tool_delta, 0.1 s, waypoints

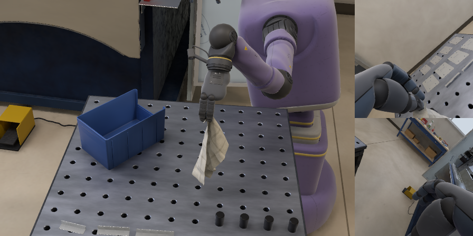R 124 766 1779, 0 100 0, -98 0 18, 83, tips 17 -11 104, 26 92 107, 7 92 107. L 89 741 992, -3 99 -11, 16 12 98, 0, tips 18 -35 107, 26 -45 108, 7 -45 108. Camera 1815, 1 60 80, 100 -2 0

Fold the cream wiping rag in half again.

R500500500500500500500 L500500500499500500500t500490496i500506497m500505498
